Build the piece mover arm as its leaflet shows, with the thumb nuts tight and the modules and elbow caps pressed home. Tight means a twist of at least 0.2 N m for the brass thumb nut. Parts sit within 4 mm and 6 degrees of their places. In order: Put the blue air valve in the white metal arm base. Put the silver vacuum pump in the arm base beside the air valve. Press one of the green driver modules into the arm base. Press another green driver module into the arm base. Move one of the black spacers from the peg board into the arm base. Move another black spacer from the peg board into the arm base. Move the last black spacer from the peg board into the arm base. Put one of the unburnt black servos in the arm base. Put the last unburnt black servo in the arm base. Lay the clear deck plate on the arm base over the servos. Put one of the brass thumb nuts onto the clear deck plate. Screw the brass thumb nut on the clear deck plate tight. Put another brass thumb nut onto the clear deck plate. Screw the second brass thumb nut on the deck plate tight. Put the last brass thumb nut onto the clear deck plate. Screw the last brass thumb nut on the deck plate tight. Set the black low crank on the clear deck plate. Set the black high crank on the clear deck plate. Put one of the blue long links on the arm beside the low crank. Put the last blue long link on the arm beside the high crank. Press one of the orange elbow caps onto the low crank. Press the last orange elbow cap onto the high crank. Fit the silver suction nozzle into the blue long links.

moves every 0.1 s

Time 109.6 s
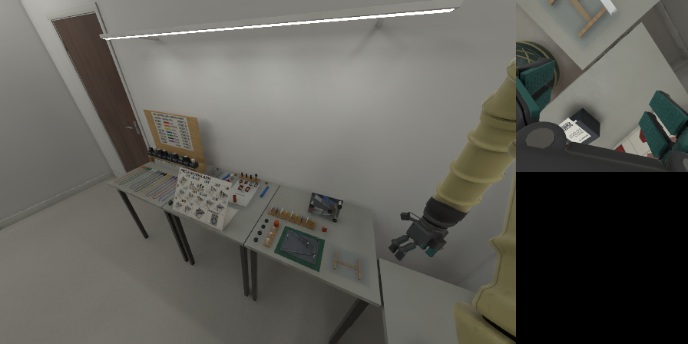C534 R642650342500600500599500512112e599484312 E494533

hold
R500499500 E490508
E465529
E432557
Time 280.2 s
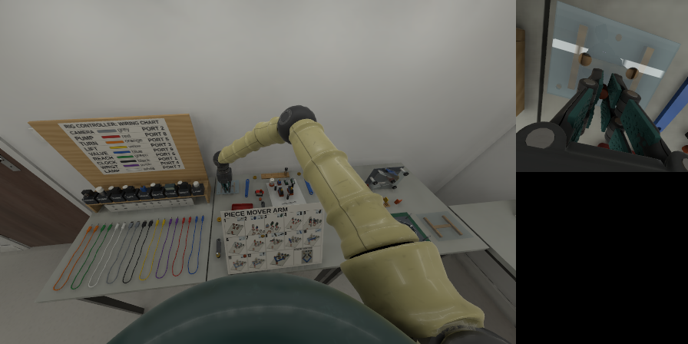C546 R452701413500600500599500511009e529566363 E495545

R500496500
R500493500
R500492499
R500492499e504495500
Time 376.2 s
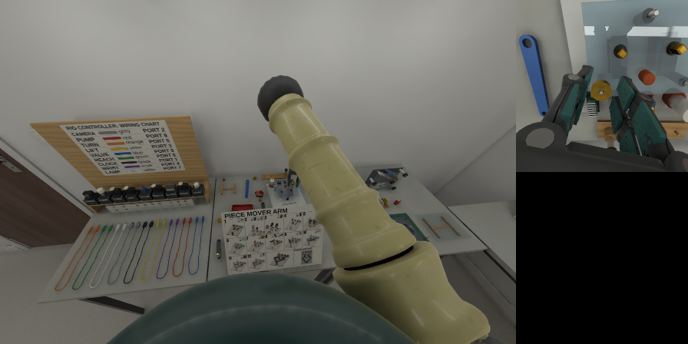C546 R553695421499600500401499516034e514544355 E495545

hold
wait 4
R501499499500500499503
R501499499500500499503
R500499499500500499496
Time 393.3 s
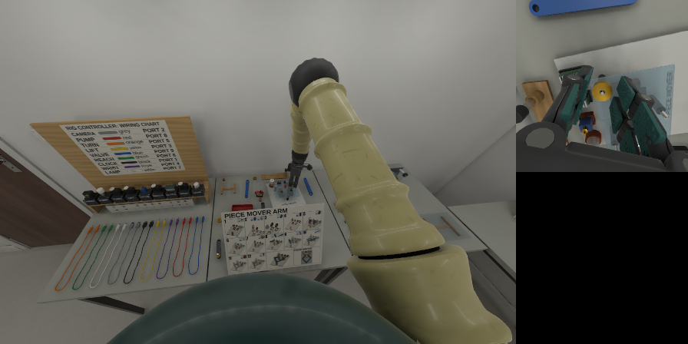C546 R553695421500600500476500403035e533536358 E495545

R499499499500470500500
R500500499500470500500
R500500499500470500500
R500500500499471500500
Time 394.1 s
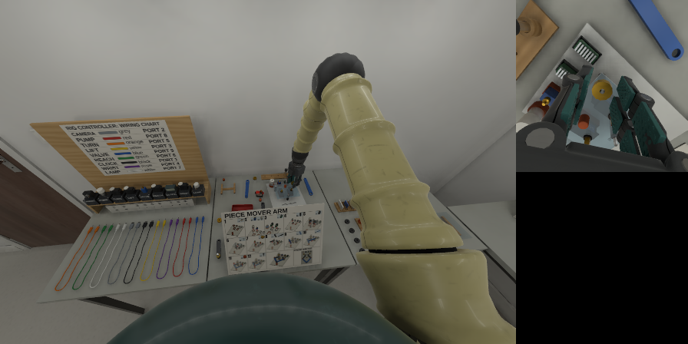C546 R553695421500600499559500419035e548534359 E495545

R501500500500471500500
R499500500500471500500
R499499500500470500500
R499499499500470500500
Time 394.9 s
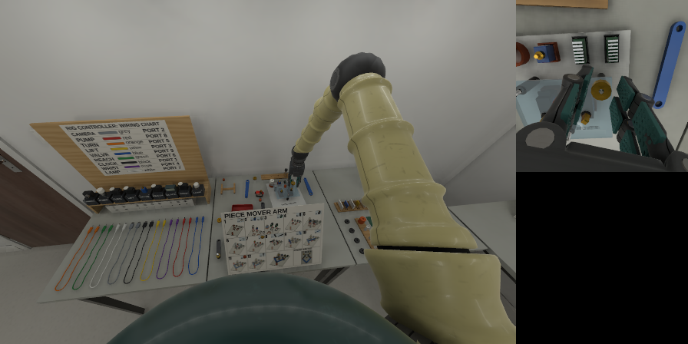C546 R553695421500600499599500485035e559534360 E495545

hold
R499500500
hold
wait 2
R499499500500500500465
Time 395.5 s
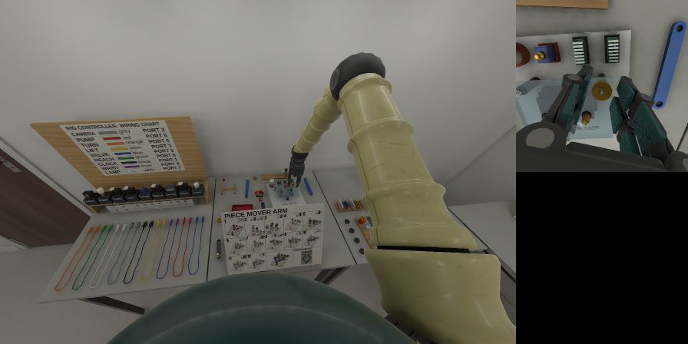C546 R553695421500600499599500485035e559534360 E495545

hold
R500500500
hold
hold
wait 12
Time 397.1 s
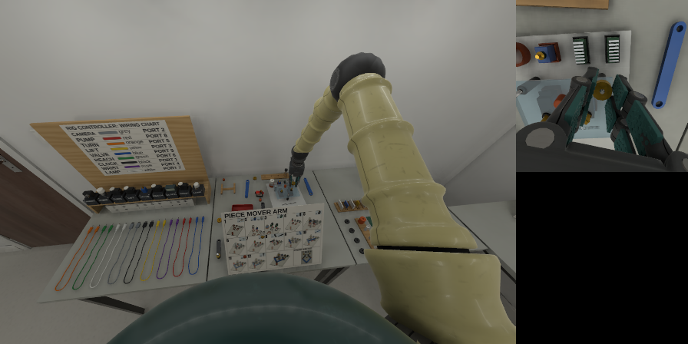C546 R553695421500600499599500485021e559534360 E495545

R500500500500509500500
R500500500500525500500
R499500500500536500500
R499500500500533500500
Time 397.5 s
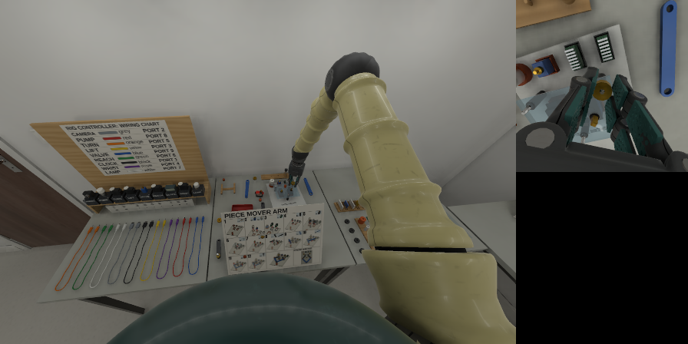C546 R553694421499600499590500455022e555534360 E495545

R499500499500524499500
R500500500500494500500
hold
hold
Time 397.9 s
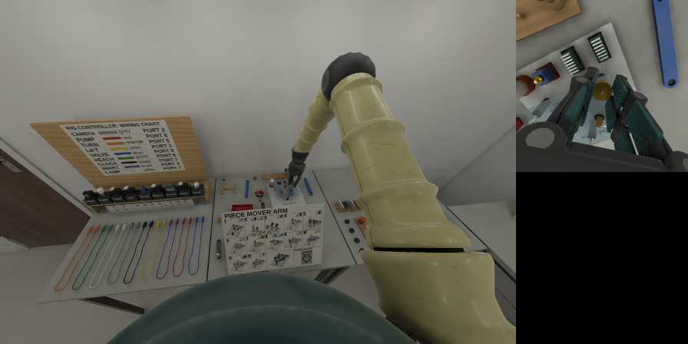C546 R553695421500600499586500450022e554534360 E495545

hold
hold
R499500500500500500515
R499500500500500500513
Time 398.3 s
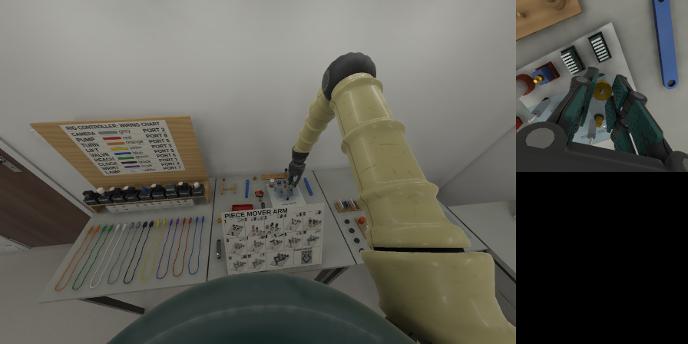C546 R553695421499600499587500450022e554534360 E495545

hold
R500499500
hold
hold
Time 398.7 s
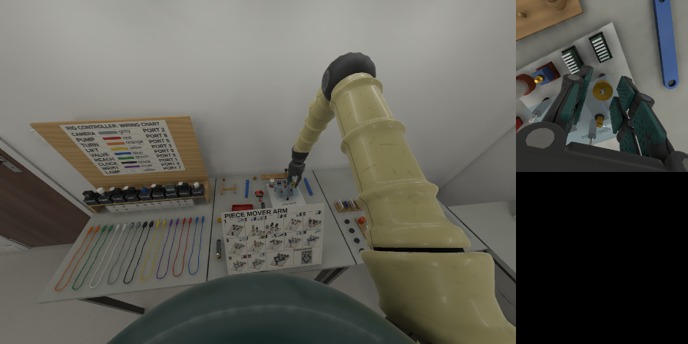C546 R553694421499600499587500450035e554534360 E495545

hold
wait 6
R500500499500499500500
R500500499500498500500
hold
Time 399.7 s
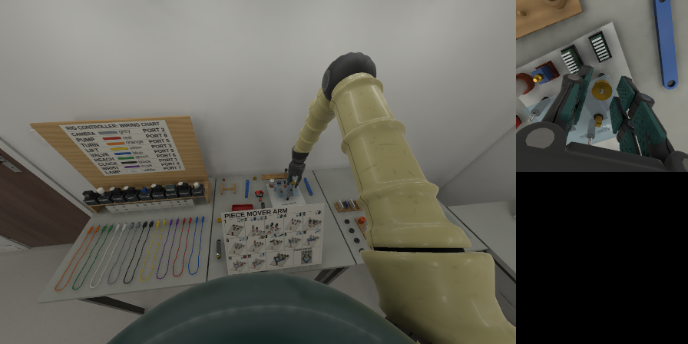C546 R553695421499600499587500451035e554534360 E495545

hold
hold
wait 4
R499499500500500500465
hold
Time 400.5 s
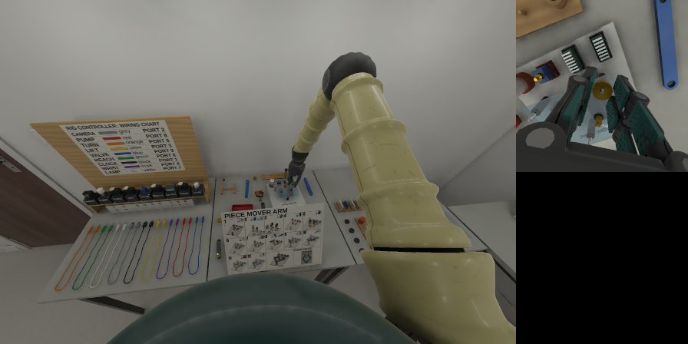C546 R553694421499600499588500452022e554534360 E495545

hold
hold
hold
hold
hold
R500500500
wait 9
R500500500500501500500
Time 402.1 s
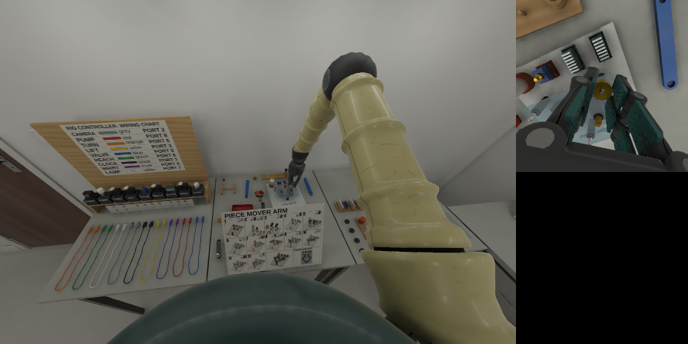C546 R553694421499600499587500451021e554534360 E495545

R500500500500505500500
R500500500500509500500
R499500500500511500500
R499500500500512500500
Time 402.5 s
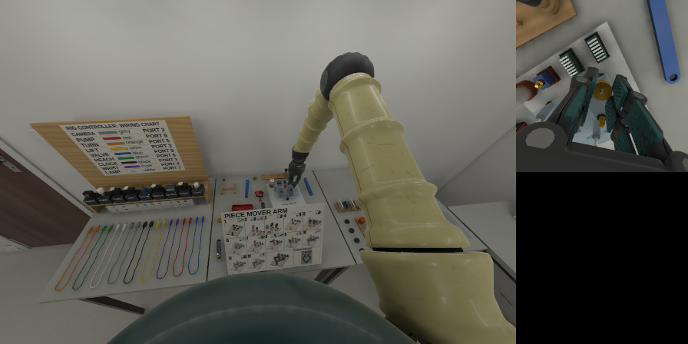C546 R553694421499600499581500441022e553534360 E495545

R500500500500499500500
hold
hold
hold
hold
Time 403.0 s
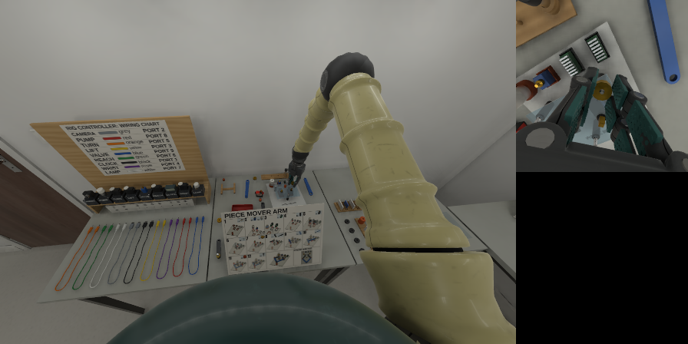C546 R553694421499600499582500443021e553534360 E495545

R500500500500500500515
R500500500500500500513
hold
hold
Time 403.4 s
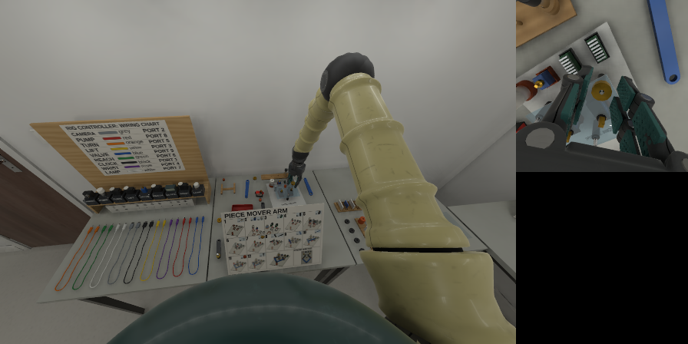C546 R553695421499600499582500443035e553534360 E495545

hold
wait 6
R499489500
R496480501
R485477504500503500500
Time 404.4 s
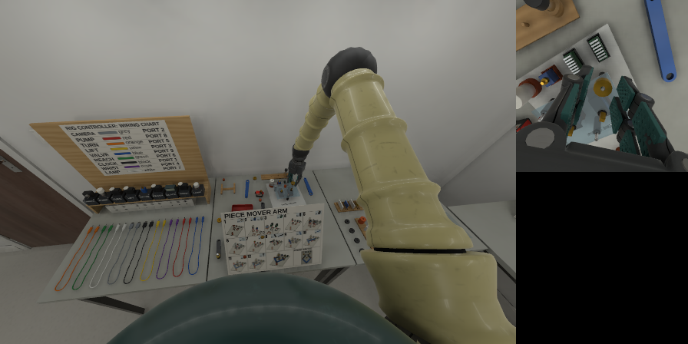C546 R552690421499600499582500443035e553530358 E495545

R473481507500506500500
R465489510500511499500
R463497509500515499500
R462501509500517500500
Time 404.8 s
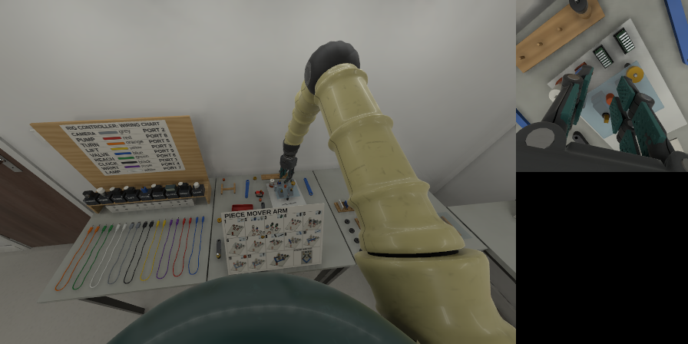C546 R539685425500600499572500431035e540528357 E495545

R463500510500517500500
R464499511500517500500
R463500511500517500500
R462500510500517500500
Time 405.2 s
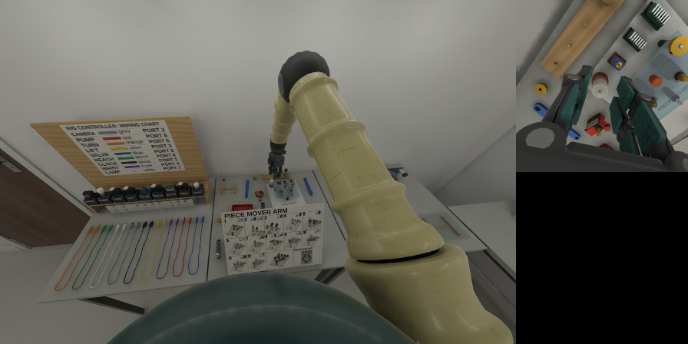C546 R524685429500600499554500416035e524533355 E495545

R462500510501517500504
R463499509501517499500
R464501508500516499496e476512496
R464506509500515500500e489515501
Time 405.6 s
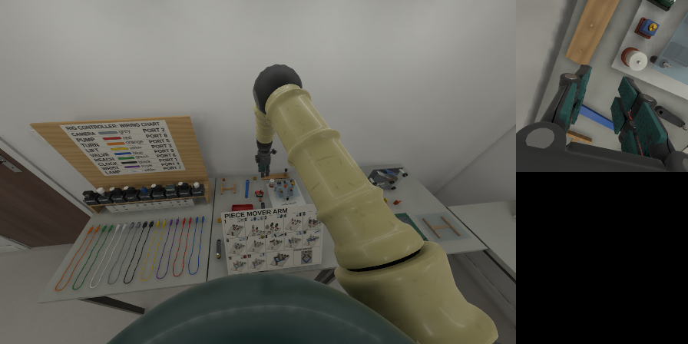C546 R505686433501600499528499404037e511539353 E495545

R468513511501514500500e496520504
R477522509501509500500e504525507
R486525509
R493522506
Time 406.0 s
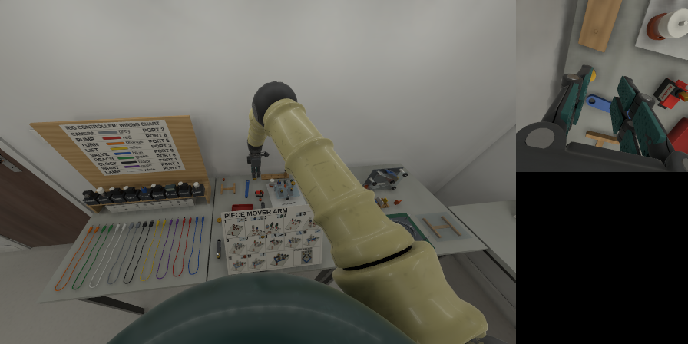C546 R494693437501600500514500401035e510549355 E495545

R496515503
R499507501
R500502500
hold
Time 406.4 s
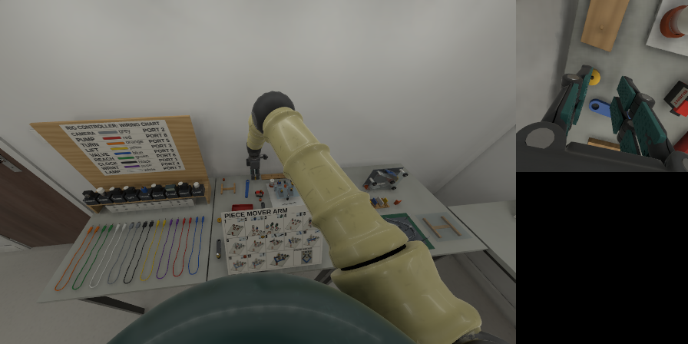C546 R494698438501600500514500401035e510554356 E495545

hold
R500500500
R500500501
R500501501
R500503502
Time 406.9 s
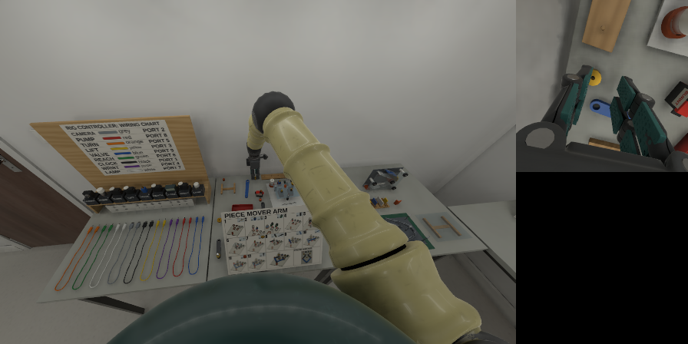C546 R494698439500600500514500401035e510554356 E495545

R500504503
R499504503
R499504503
R499504503
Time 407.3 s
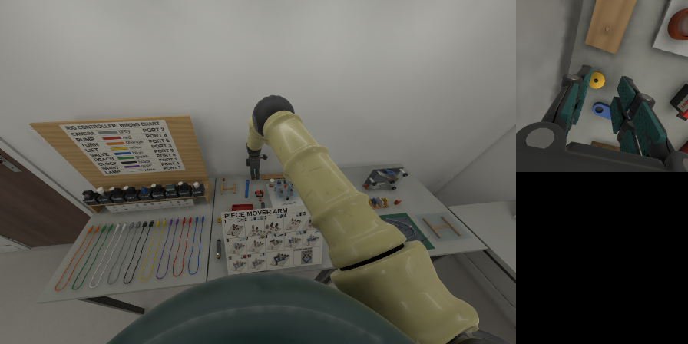C546 R493700440500600500514500401035e510557357 E495545

R500504503
R500504502
R500504503
R500505502500500501500
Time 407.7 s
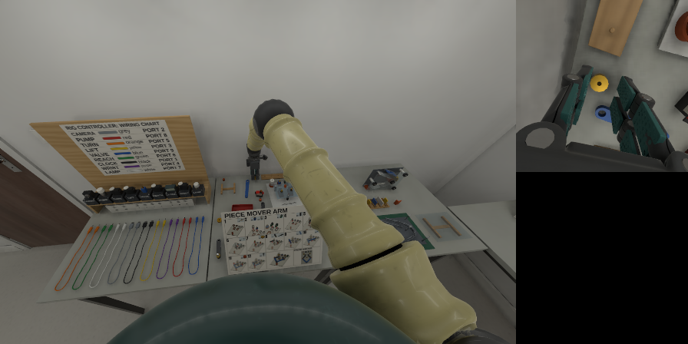C546 R493701442500600500514500401035e511560357 E495545

R500506501
R499506501
R499504501
R499503501
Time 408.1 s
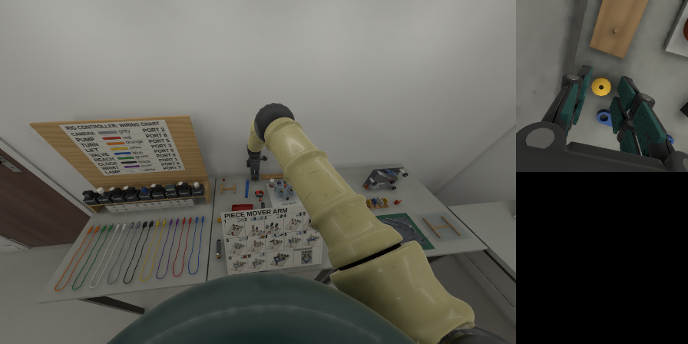C546 R493704442500600500514500401036e511562358 E495545

R500503500
R500503499
R500502500
R499501500
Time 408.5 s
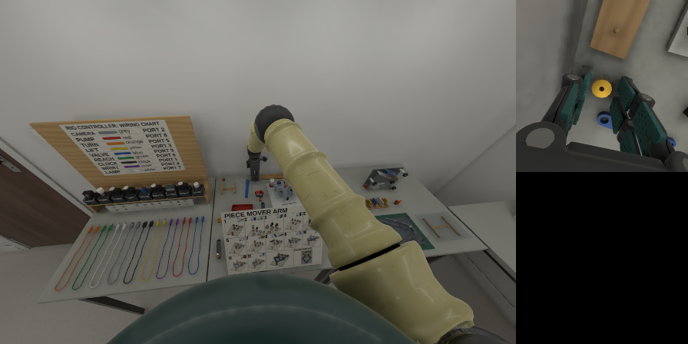C546 R493705442500600500514500401036e511564358 E495545

hold
R500500499
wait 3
R500500500
R501500501
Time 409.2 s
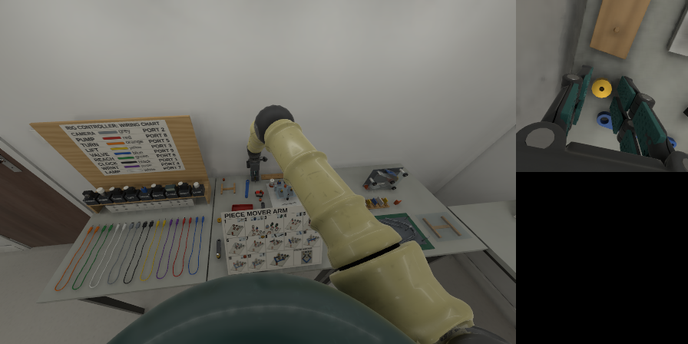C546 R493705442500600500514500401035e511564358 E495545

R502501501
R501502500
R500503500
R500502500
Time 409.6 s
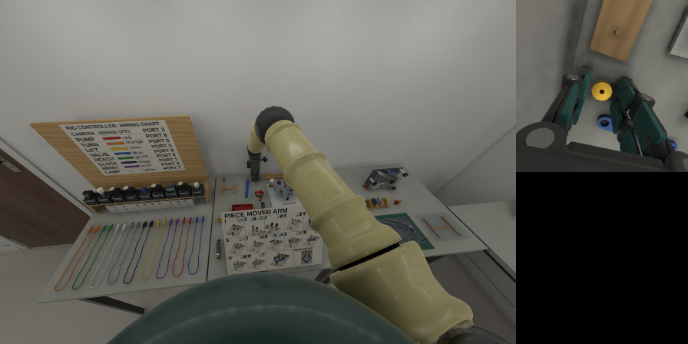C546 R493706442500600500514500401035e512565358 E495545

R500502500
R500502500
R500502500
R500501501
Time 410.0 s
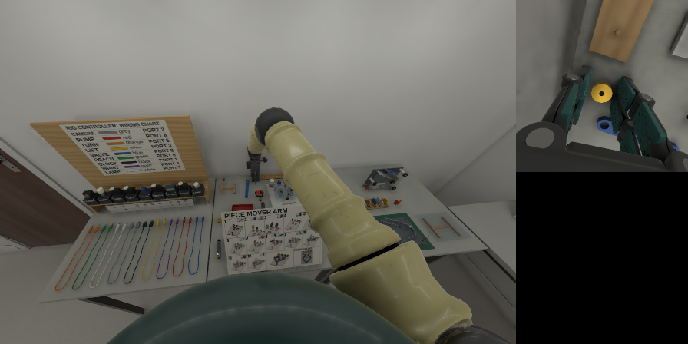C546 R494707442500600500514500401036e512566358 E495545

R500500500
hold
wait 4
R500499500
R500498500500501500464
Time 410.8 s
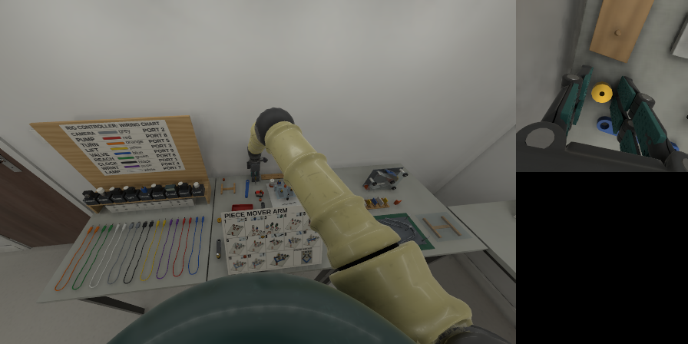C546 R494707442500600500514500401036e512566358 E495545

hold
hold
hold
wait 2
R500489498
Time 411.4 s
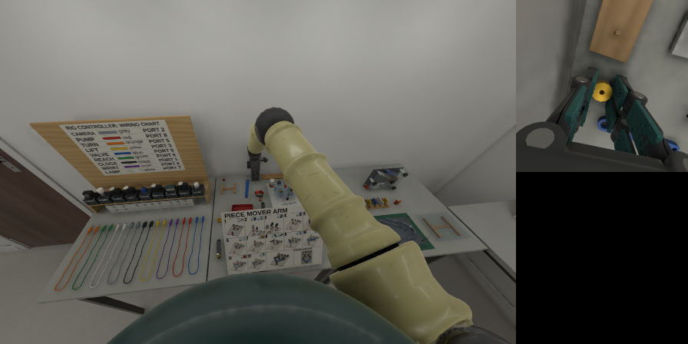C546 R494707442500600500513500401022e512565358 E495545

R500479496500499500500
R500470495500497500500
R500468494499495500500
R500474497499490500500
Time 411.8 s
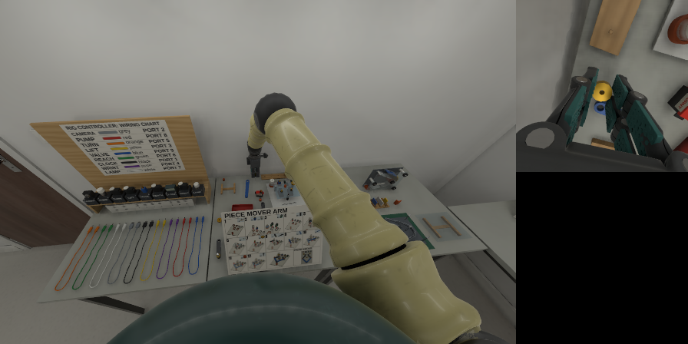C546 R494695441499600500518501402022e512553357 E495545

R501484498499485499500
R501490498500483500500
R501490498500483500500
R502489497500483500500
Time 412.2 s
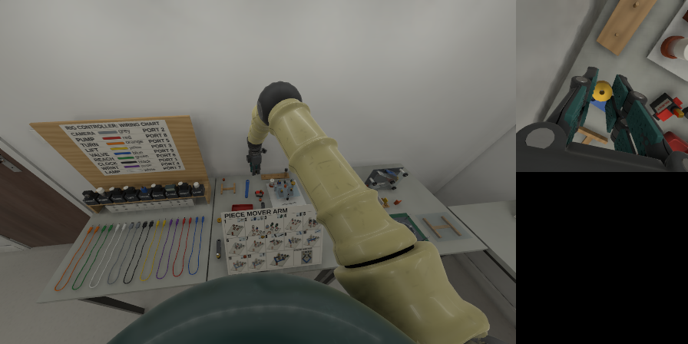C546 R494690440500600500541500409022e514547356 E495545

R503490496500483500500
R505491496500483500500
R506493495499483500500
R507495494499483500500
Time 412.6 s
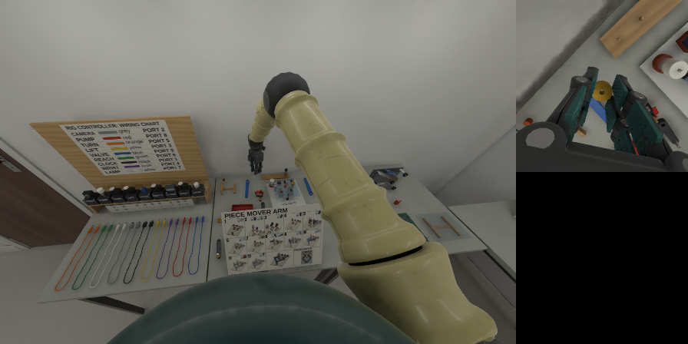C546 R496686438500600500564500423022e518542356 E495545

R507497494500483500500
R507498493500483500500
R509498493500483500500
R509499492500483500500
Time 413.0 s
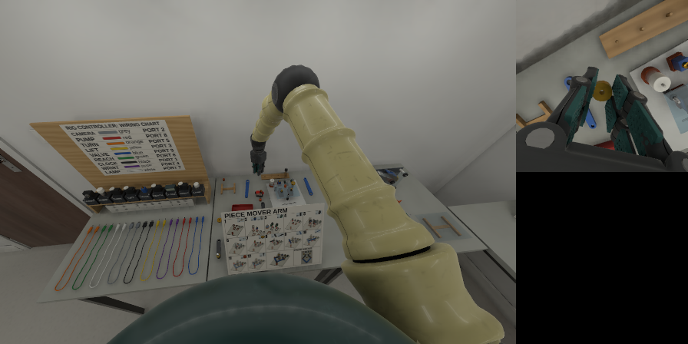C546 R500685435500600500582500442022e524539357 E495545

R509500492500483500500
R509500493500483500500
R508499494500483500500
R509499493500483500500
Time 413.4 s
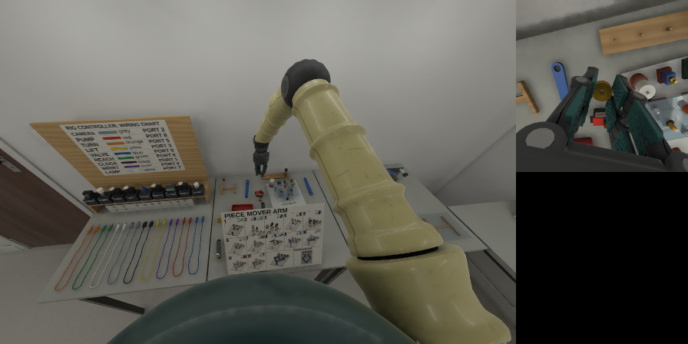C546 R504685432500600500594500466022e529536358 E495545

R509499493500483500500
R508500493500483500500
R509500494500483500500
R509500493499483500500
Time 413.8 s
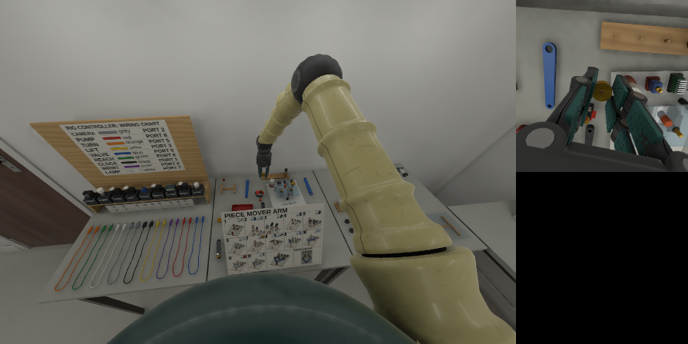C546 R508685429500600501600500492022e536534358 E495545

R508500493500484500500
R504499496500490500500
R501499499e505500501
hold
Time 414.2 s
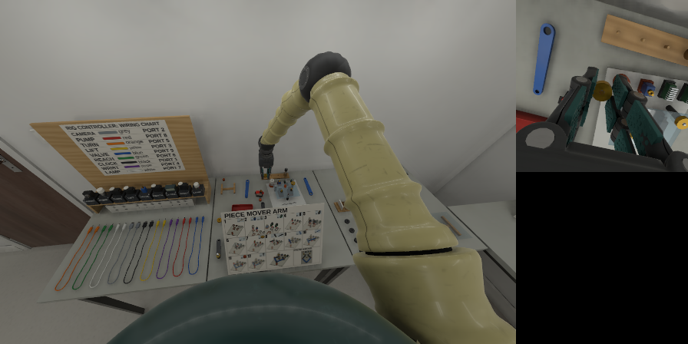C546 R510685428500600500600500507022e540533359 E495545

hold
R504500497500493500500
R508499494500485500500
R509499493500483500500
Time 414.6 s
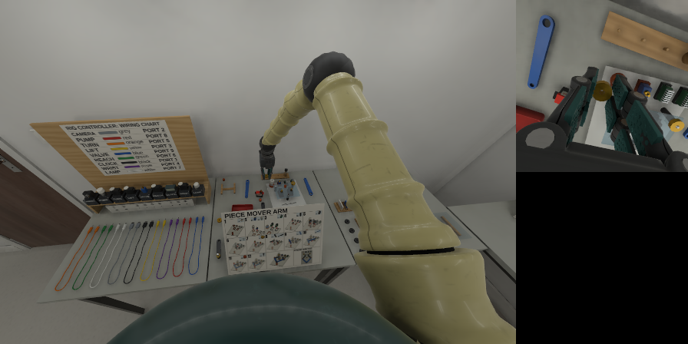C546 R512685426500600500598500518022e543533359 E495545

R508499493500483500500
R509500493500483500500
R509499493500483500500
R508499493500483500500
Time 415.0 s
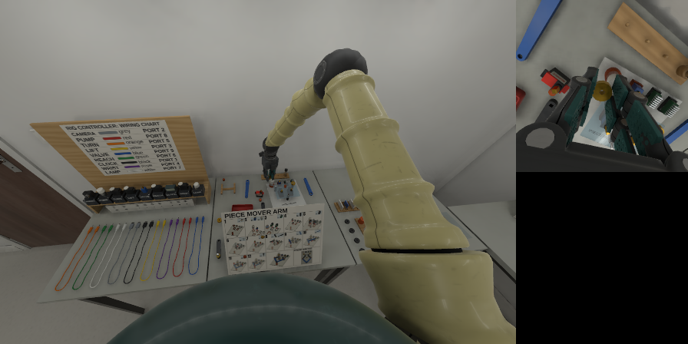C546 R516685424500600500590500543022e549531359 E495545

R508499493500483500500
R508500493500483500500
R509500493500483500500
R509500493500483500500e518500499
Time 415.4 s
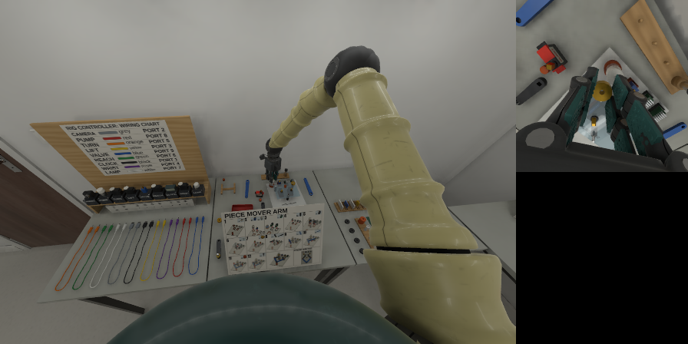C546 R519685421500600500578500563022e555530359 E495545

R509500493500484500500
R511502491500488500500
R512503492500492500500
R509507493
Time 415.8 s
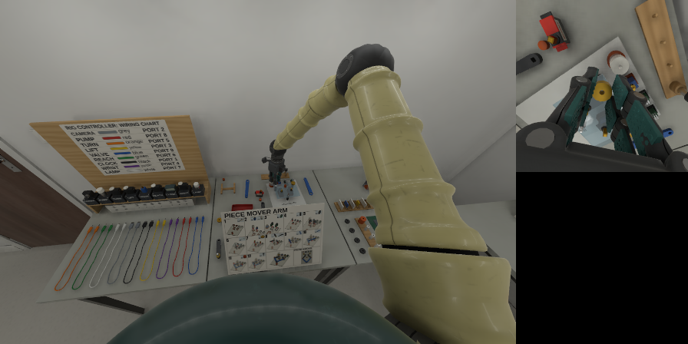C546 R524685417500600500562500579022e562530358 E495545

R506510496
R503509498
R501505499500499500500
R500503499
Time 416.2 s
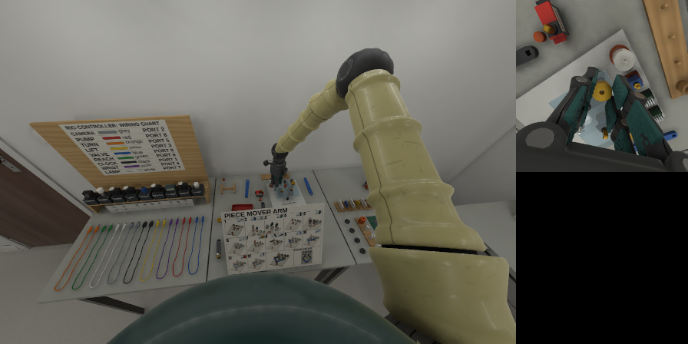C546 R526689416500600500561500580022e562532359 E495545

R500502500
R499502500
R499502500
hold
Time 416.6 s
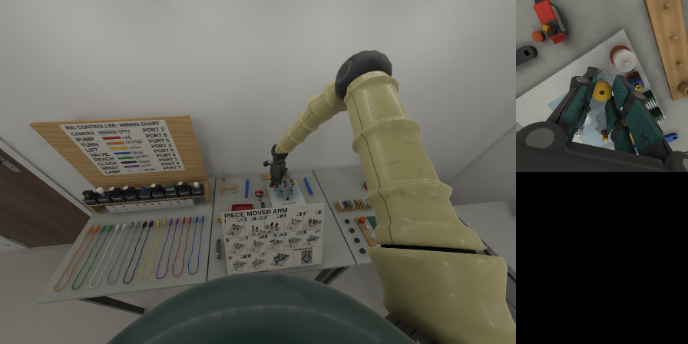C546 R526690416500600500560500580022e562533359 E495545

R500500500
R500500500
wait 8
R500500499
R500502498500501499500
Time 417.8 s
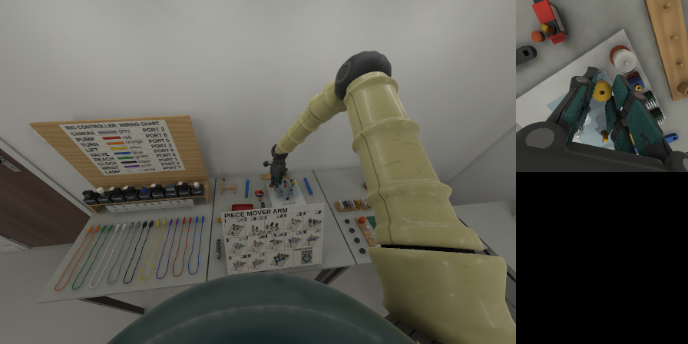C546 R526691416500600500560500580022e562533359 E495545

R500502498
hold
hold
hold
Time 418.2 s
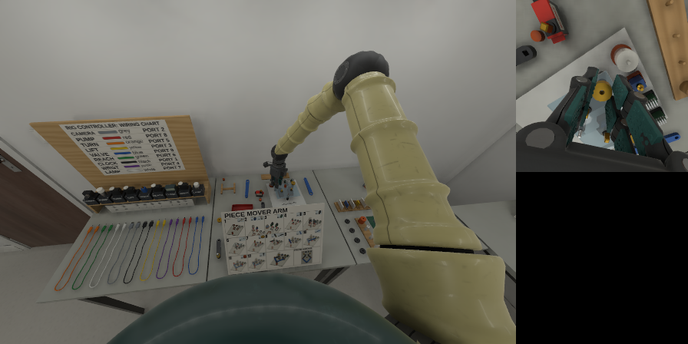C546 R526691416500600500561500579022e561533359 E495545

R500500499
R500501499
R500502499
R500500500
hold
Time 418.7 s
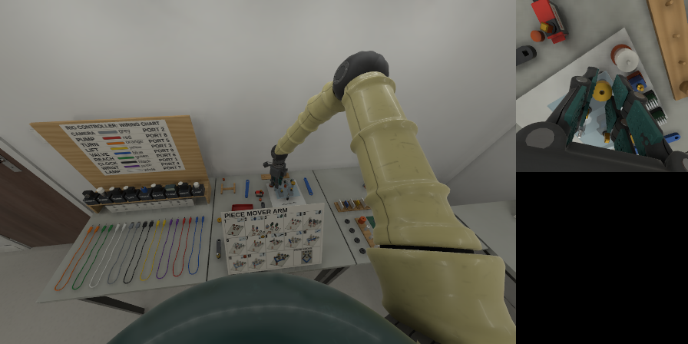C546 R526691416500600500561499579022e561533359 E495545

hold
hold
hold
hold
hold
R500500499
hold
hold
hold
R500501499
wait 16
R500500500
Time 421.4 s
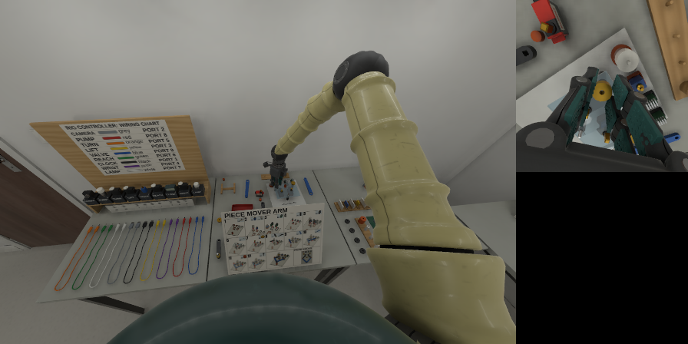C546 R526691416500600500561499579022e561533359 E495545

hold
R500501500
hold
R500500500
hold
R500500500
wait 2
R500501500
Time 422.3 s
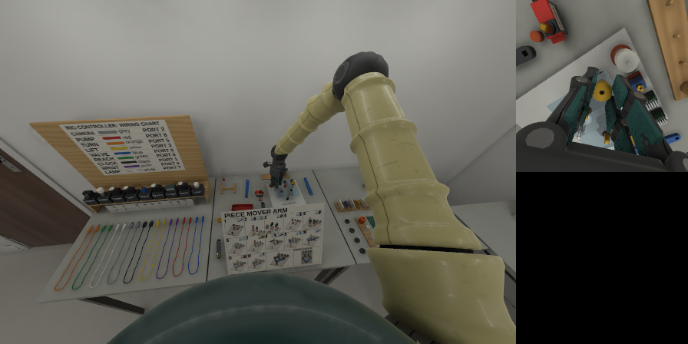C546 R526691416500600500561500579022e561533359 E495545

hold
hold
R500500499
R500501499
